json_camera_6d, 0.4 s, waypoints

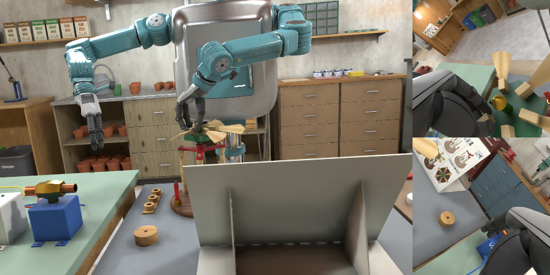R -314 7 993, 8 97 24, 32 21 -93, 96, tips 15 -12 123, 21 106 124, 4 106 125. L -39 -29 1009, 7 97 23, 84 7 -54, 8, tips 15 -34 124, 21 -57 125, 4 -57 125. Base. Camera 469, -8 -97 -25
{"right": {"position": [-0.314, 0.007, 0.993], "rotation": [0.944, -0.155, 0.290, 0.318, 0.206, -0.925], "gripper": 0.096, "thumb": [0.015, -0.012, 0.123], "index": [0.021, 0.106, 0.124], "middle": [0.004, 0.106, 0.125]}, "left": {"position": [-0.039, -0.029, 1.009], "rotation": [0.539, -0.237, 0.808, 0.839, 0.067, -0.540], "gripper": 0.008, "thumb": [0.015, -0.034, 0.124], "index": [0.021, -0.057, 0.125], "middle": [0.004, -0.057, 0.125]}, "base": [0.000, 0.000, 0.000]}

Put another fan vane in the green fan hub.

{"right": {"position": [-0.314, 0.007, 0.993], "rotation": [0.944, -0.155, 0.290, 0.318, 0.206, -0.925], "gripper": 0.096, "thumb": [0.015, -0.012, 0.123], "index": [0.021, 0.106, 0.125], "middle": [0.004, 0.106, 0.125]}, "left": {"position": [-0.039, -0.024, 1.010], "rotation": [0.531, -0.244, 0.811, 0.843, 0.059, -0.534], "gripper": 0.000, "thumb": [0.016, -0.043, 0.121], "index": [0.021, -0.051, 0.123], "middle": [0.004, -0.054, 0.123]}, "base": [0.000, 0.000, 0.000]}
